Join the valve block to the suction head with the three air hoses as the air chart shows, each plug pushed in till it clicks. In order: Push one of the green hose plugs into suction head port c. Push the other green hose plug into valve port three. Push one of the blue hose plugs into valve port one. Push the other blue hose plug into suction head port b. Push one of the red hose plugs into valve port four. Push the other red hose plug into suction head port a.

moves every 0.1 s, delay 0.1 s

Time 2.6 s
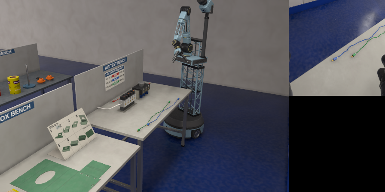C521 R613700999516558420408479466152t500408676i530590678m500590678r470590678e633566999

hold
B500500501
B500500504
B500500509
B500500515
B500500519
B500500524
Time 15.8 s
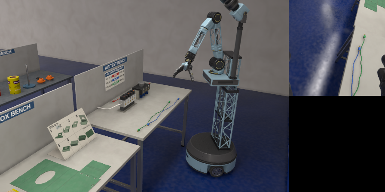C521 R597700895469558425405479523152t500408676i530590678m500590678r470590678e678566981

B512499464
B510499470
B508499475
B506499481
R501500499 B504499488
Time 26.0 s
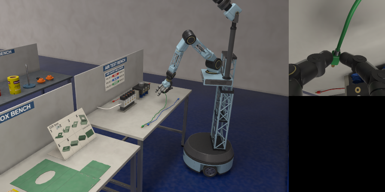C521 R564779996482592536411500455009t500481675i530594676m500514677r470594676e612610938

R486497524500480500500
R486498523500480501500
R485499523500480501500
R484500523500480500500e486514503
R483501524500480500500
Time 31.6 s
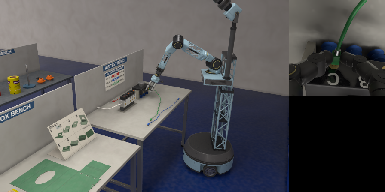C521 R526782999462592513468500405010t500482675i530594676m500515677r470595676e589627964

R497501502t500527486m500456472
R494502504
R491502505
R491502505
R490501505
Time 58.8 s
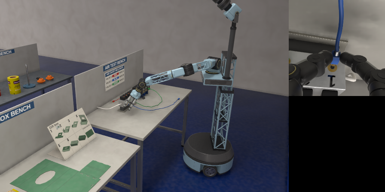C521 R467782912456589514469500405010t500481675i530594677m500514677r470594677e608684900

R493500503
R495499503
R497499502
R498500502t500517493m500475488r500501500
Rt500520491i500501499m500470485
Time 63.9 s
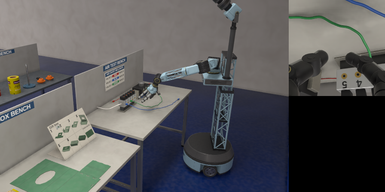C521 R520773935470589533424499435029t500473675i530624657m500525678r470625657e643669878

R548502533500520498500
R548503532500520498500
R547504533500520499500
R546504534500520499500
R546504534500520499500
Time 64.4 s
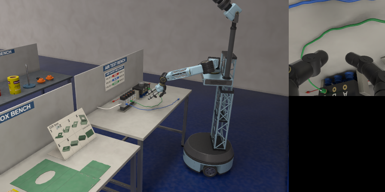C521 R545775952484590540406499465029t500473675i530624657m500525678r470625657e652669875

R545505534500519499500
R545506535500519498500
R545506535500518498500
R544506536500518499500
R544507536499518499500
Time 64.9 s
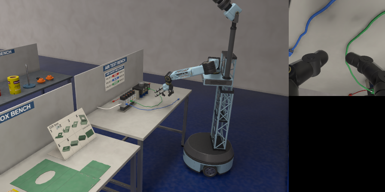C521 R570777969499591542400500498029t500473675i530624657m500525678r470625657e654670874

R544509536499517499500
R543511537500516499500
R542513536500515500500
R538515533500513500500
R533517529500511499500
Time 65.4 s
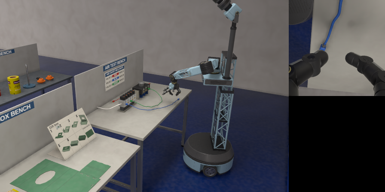C521 R593782988511591539404500528029t500473675i530624657m500525678r470625657e648671876

R523518520500507499500
R513517511
R506510504500500500500
hold
R500500500
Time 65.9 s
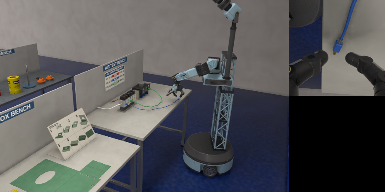C521 R604790997516591538408500538029t500473675i530624657m500525678r470625657e641675878

hold
R500501501
R499506506
R499512510
R499518509500499500500
R499520505
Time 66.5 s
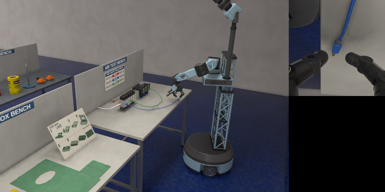C521 R604793999516591538407500538029t500473675i530624657m500525678r470625657e638677879

R500517502
R500512501
R501506500
hold
hold
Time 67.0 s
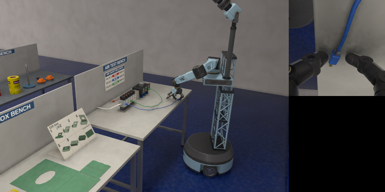C521 R604801999516591538407500537028t500473675i530624657m500525678r470625657e635682881

hold
R499500500500501500500t500502501m500498501
Rt500504500m500496500
Rt500504500m500496500
Rt500505500m500495500
Rt500505500m500495500
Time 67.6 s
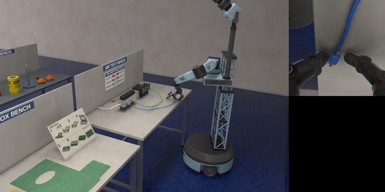C521 R604800999516591538407500538023t500475676i530624657m500522678r470625657e635682881

Rt500505500m500495500
Rt500505500m500495500
Rt500502500m500495500
Rt500510496i500497502m500484493r500497503
R500499501t500522490i500493506m500468483r500493506
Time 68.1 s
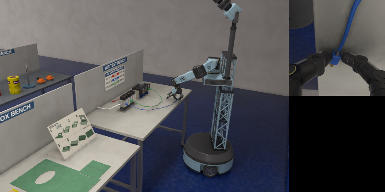C521 R604800999516591538407500538014t500480676i530624657m500517679r470625657e635682881

R500494501t500531484i500492506m500457472r500493506
R500487501t500525487i500492506m500464479r500492506
R498480500500495500500t500520491i500492506m500470485r500492506e509488496
R496476501500489500500t500514494i500492505m500478490r500492506e513484494
R494476501500486500500t500513495i500492505m500479491r500492505e513485495
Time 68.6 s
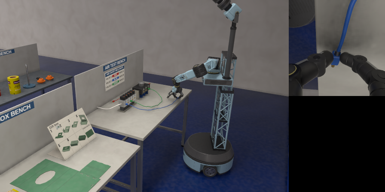C521 R603796999515591538406500535010t500482675i530614665m500515677r470615665e636679880

R493479502500486500500t500515494i500492505m500477489r500492505
R495488502500491500500t500518492i500492505m500472486r500492505
R498496501t500522490i500492505m500468483r500492505
Rt500521491i500491504m500469484
Rt500515494i500491504m500477490r500495502
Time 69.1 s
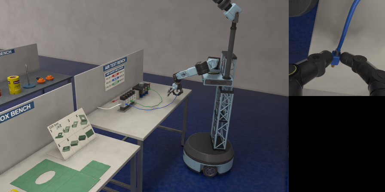C521 R601787999507592540402500518010t500482675i530602673m500515677r470603673e640673879

Rt500513495m500479491r500498501
R499498500500499500500r500499500
R492493501500495500500i500499500r500498501
R483487502500490500500
R476485503500485500500
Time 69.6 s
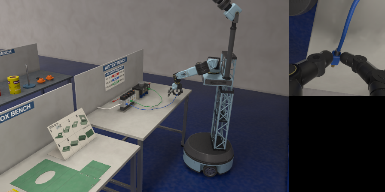C521 R599786999506591540401500515010t500481675i530593677m500515678r470598675e640672879

R471486504500482501500t500515493i500502500m500477489e496493503
R470489504500481501500t500519492m500472486e494496504
R471492504500482500500t500522490m500468483e491497505
R471493503500482500500t500524489m500464480e491497505
R472494504500481501500t500527486m500460476e491499504
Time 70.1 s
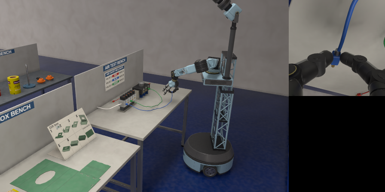C521 R585780999494592540401501484010t500482675i530595676m500515677r470596676e637668881

R473495504500481501500t500529485m500456473e489501506
R473496504500481501500e487502508
R472497504500481501500e486504508
R472497505500481501500e485507508
R473498505500481500500e484509508
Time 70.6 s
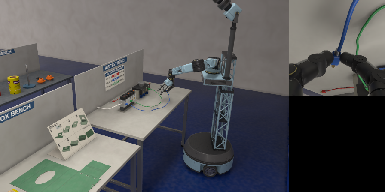C521 R570777999481592535412500452009t500482675i530595676m500515677r470596676e631669885

R473499505500481500500e483510509
R472499505499481501500e480510512
R472500507499481501500e479512512
R471501507499481501500e477512515
R471502507500481500500e477512516
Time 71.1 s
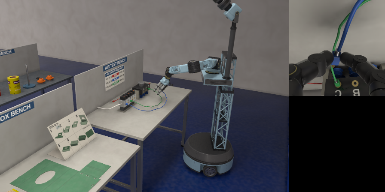C521 R555777999470592526434500425009t500482675i530595676m500515677r470596676e621674890

R470503509500481500500e475514518
R468504510500482501500e474514521
R467506511499484501500e473513523
R468508512499486500500e474513523
R473507511500491500500
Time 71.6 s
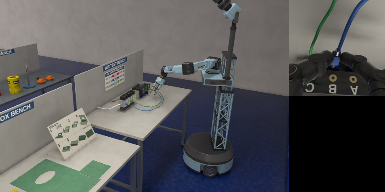C521 R538779999464592515462500407009t500482675i530595676m500515677r470596676e608681900

R480506509
R490503505
Rt500527486i500499500m500459475r500499500
Rt500522490i500497501m500466482r500498501
Rt500517493i500495502m500473487r500496502
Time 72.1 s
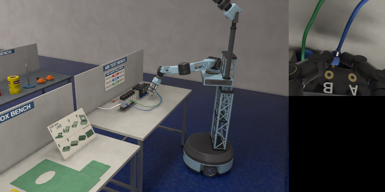C521 R529782999463592512470500405009t500482675i530595677m500515677r470596676e602684907

R499500501t500513495m500479491
R492500505i500499500r500499500
R485500509499501500500i500502499r500501499
R481500511e488502513
R482500510e490503511
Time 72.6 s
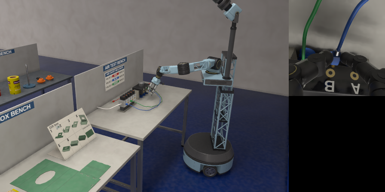C521 R526782999463592512469500405010t500482675i530591678m500515678r470593677e599683909

R487500507i500502499e493503508
R492500504500500501500
R494499504
R494499503
hold
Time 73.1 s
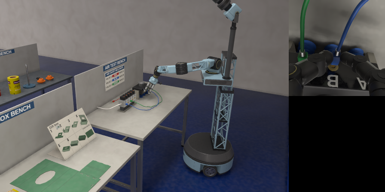C521 R520782999463592512469499405010t500482675i530594677m500515678r470594677e596685914

Rt500516493i500501500m500474487
Rt500520491m500470484r500501499
Rt500522489m500466481
R498500501t500527487m500460476
R495501503t500529485m500456473
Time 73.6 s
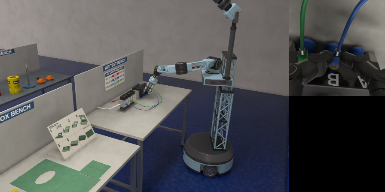C521 R519782999463592512469499405009t500482675i530595676m500515677r470594676e595685914

R492501505m500456472
R491502505
R492501505
R490501505
R489502506
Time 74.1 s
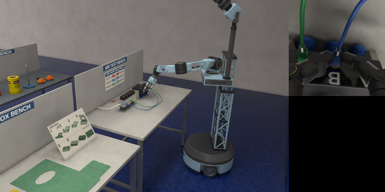C521 R517782999463592511469499405009t500483674i530595676m500515677r470595676e594685916

hold
R493501504
hold
hold
R498500501
R502499499e502502494
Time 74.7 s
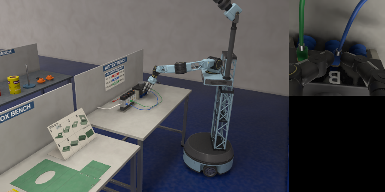C521 R516782999463592511469499405009t500484674i530595676m500516677r470595676e593685917

R503499500
R502499500
hold
hold
R501499500t500515494m500476489
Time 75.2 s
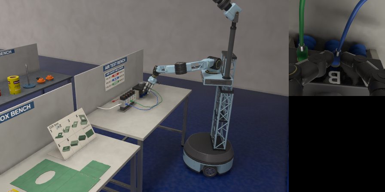C521 R517782999462592512469499405009t500483675i530595676m500515677r470595676e594685916

R500499501500499500500t500501500m500499500
Rt500499500m500501500
hold
Rt500499499m500499499
Rm500500499
Rt500495499i500502499m500504499r500502499
Rt500492501i500515492m500507500r500514493
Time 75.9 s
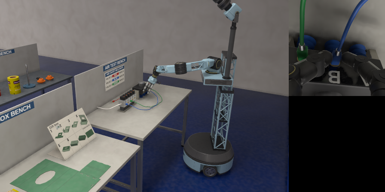C521 R517782999462592511470499405015t500480675i530595676m500518678r470595676e594685916

Rt500492501i500517491r500520489
R501499500t500496501i500516490
R503497499i500515490m500501500r500515489
R505493498500501499500i500513490r500511491
R508489497i500510492r500509493
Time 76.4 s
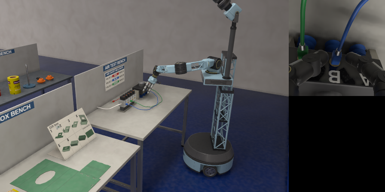C521 R517781999462592511470499405028t500473675i530614665m500525678r470615665e594684916

R510484496r500505496
R515479499e508488491
R519474505500499500500i500503498
R523474520500496499500
R524476535500493498500i500502498e485484522
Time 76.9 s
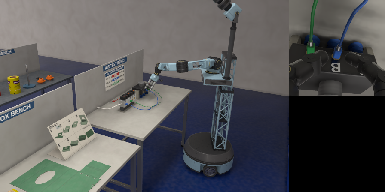C521 R524772999463592512469500405028t500473675i530623659m500525678r470624657e597678912

R522483547499491498500e475490536
R518488552499490498500e470496545
R515494555499490497500e469498550
R512497556500490497500e470501555
R509499557500489497500e472503557
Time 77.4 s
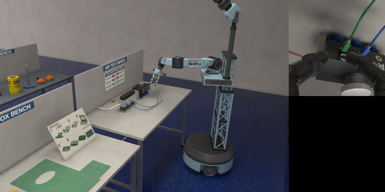C521 R535764999465593505485500401028t500473675i530625657m500525678r470624657e585674931

R507500557500488497500e475504558
R506502557500488497500e478506559
R504503556500489498500e481509561
R503505556500489498500e485509559
R501507556501488498500e488511560
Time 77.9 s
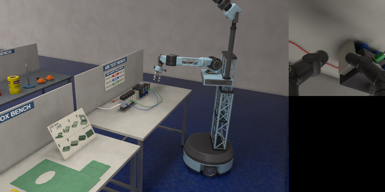C521 R539764999470595498506499400028t500473675i530625657m500525678r470624657e573676962

R500509555501488498500e491514560
R499510555501488498500e494514560
R497512555501489498500e498514558
R495513554501489498500e501516559
R494516552502490498500
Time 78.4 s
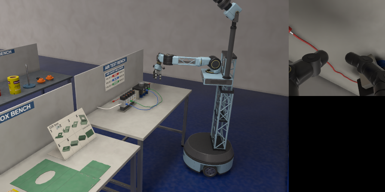C521 R539769999475597492528499404028t500473675i530625657m500525678r470624657e569683994

R491517551502490499500
R489522550502490499500
R487526547502491499500
R485529538501493500500
R484528529501495501500
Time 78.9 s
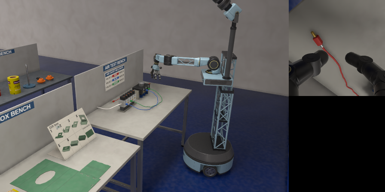C521 R534780999482598489546499411028t500473675i530625657m500525678r470624657e574693999

R485524519
R488518511
R493509504
R497502501501500501500
R499500499
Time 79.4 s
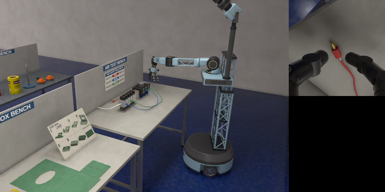C521 R528791999482598489550499413028t500473675i530625657m500525678r470624657e580700999

hold
hold
Re500494499
Re500484504
Re501477507
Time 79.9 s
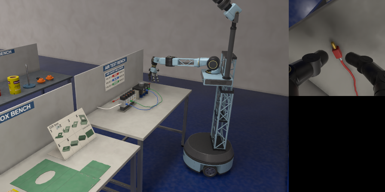C521 R528791999482598489550500414028t500473675i530625657m500525678r470624657e579699999

R500499501e503474507
Re503474508
Re503476508
R501500500
hold
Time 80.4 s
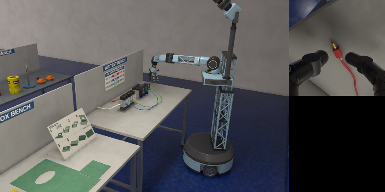C521 R528791999481598489550500414028t500473675i530625657m500525678r470624657e580691999

hold
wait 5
R501500500
hold
hold
R500500500
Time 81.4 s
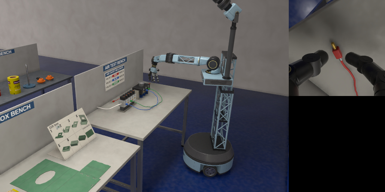C521 R528791999482598489550500413028t500473675i530625657m500525678r470624657e580691999

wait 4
Re514452524
Re540408560
R498496500501500500500e572395595
Re586411603
Re580427590
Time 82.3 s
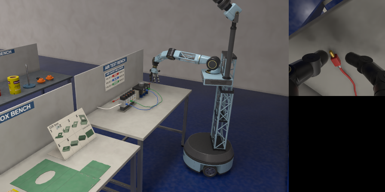C521 R533795999484598488547497412028t500473675i530625657m500525678r470624657e586678999

hold
R467465501
hold
hold
hold
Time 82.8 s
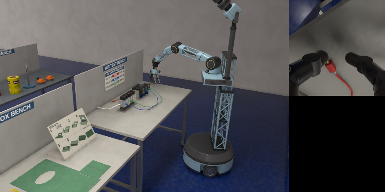C521 R533797999486598487548495412028t500473675i530625657m500525678r470624657e602662999

R488497495500498501500
R483503490500497501500e487509490
R480508489500496501500e483516486
R483514491500496501500e484521488
R491518495500497500500e489520492
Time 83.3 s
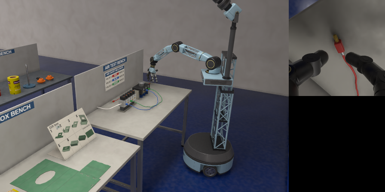C521 R522792999482598489553501415028t500473675i530625657m500525678r470624657e602663999

R496514499e494513495
R500508499
hold
hold
hold
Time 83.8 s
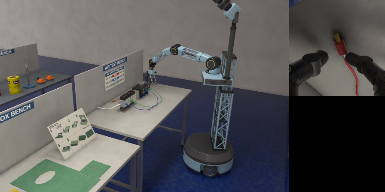C521 R520798999482598489555501417028t500473675i530625657m500525678r470624657e598670999

R504503498
R508506497e497497496
R507509498e495501493
R503509499
R501506500
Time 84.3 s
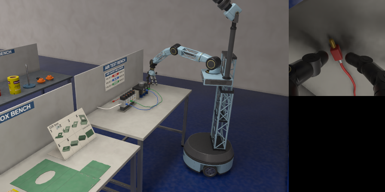C521 R522800999482598489555501417028t500473675i530625657m500525678r470624657e597669999

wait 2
R500501499
Rm500500501
Rt500500501
R500501500500501499500t500503500m500498500
Rt500504500m500495500e498502497
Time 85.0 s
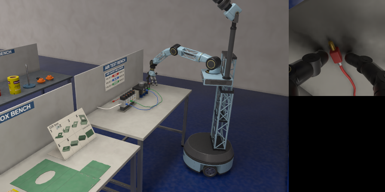C521 R522801999482598489555501417028t500473676i530625657m500524678r470624657e597670999

R500501499500501500500t500505500e495502495
R500501499t500505500m500495500e495502494
Rt500505500m500495500e496503496
Rt500505500m500495500
Rt500505498i500499501m500493497
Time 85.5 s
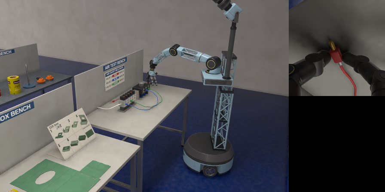C521 R522801999482598489554501416017t500478676i530625657m500519678r470624657e595671999

Rt500516493i500494505m500475488r500494505
Rt500526487i500493506m500461477r500493506
Rt500528485i500493506m500458474r500492506
R500497500t500526487i500492506m500461477r500492506
R500491500t500520491i500492506m500468483r500492506
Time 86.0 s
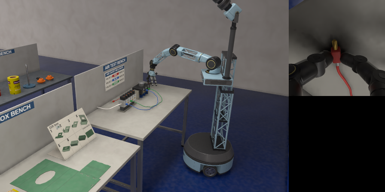C521 R522802999482598489554501416010t500482674i530619662m500515677r470618662e595671999

R501484501t500515494i500492506m500475488r500492505
R503478501t500511496i500492505m500481492r500492505
R506476502i500492505r500492505
R508477504i500493504r500492505
R507484504i500494504r500492505
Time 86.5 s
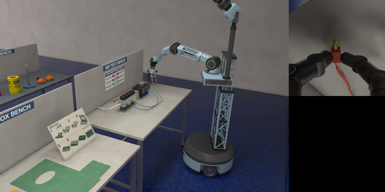C521 R523793999482598489554501416011t500482675i530606671m500515677r470606671e596664999

R504493502r500493504
hold
R500500500i500501499r500498501
hold
hold
